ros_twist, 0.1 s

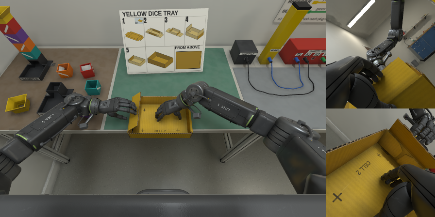R 457 -26 813, 1 2 -100, -6 100 2, 81, tips 13 -10 103, 18 89 104, 3 90 105, -11 90 102, -23 87 86. L 436 138 882, 0 -71 -70, 1 70 -71, 54, tips 13 -6 104, 17 -73 105, 3 -72 105, -10 -73 102, -23 -75 91. Base. Head 0 57. Camera 121 1 1425, 54 0 -84, 0 -100 0

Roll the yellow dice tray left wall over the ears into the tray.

right_twist: {linear: {x: 0.000, y: 0.000, z: 0.000}, angular: {x: 0.00, y: 0.00, z: 0.00}}
right_gripper: {position: 0.081}
right_thumb: {thumb_x: 0.000, thumb_y: 0.000, thumb_z: 0.000}
right_index: {index_x: 0.000, index_y: 0.000, index_z: 0.000}
right_middle: {middle_x: 0.000, middle_y: 0.000, middle_z: 0.000}
right_ring: {ring_x: 0.000, ring_y: 0.000, ring_z: 0.000}
right_little: {little_x: 0.000, little_y: 0.000, little_z: 0.000}
left_twist: {linear: {x: 0.005, y: -0.018, z: -0.017}, angular: {x: 0.40, y: 0.00, z: -0.01}}
left_gripper: {position: 0.055}
left_thumb: {thumb_x: 0.000, thumb_y: 0.000, thumb_z: 0.000}
left_index: {index_x: -0.002, index_y: 0.012, index_z: 0.005}
left_middle: {middle_x: 0.000, middle_y: 0.000, middle_z: 0.000}
left_ring: {ring_x: 0.000, ring_y: 0.009, ring_z: 0.000}
left_little: {little_x: 0.000, little_y: 0.000, little_z: 0.000}
cmd_vel: {linear: {x: 0.000, y: 0.000}, angular: {z: 0.00}}
head: {pan: 0.00, tilt: 0.00}
